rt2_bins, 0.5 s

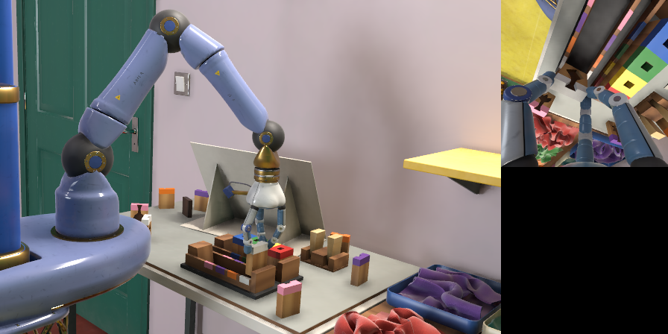R 368 -265 125, 0 -3 -100, 100 1 0, 34, tips 0 -56 149, 7 7 147, -7 7 148. Base. Camera -635 -1109 574, 73 65 -20, 68 -74 6

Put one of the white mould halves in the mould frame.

0 129 129 123 128 128 128 220 128 128 128 128 128 128 128 128 128 128 128 128
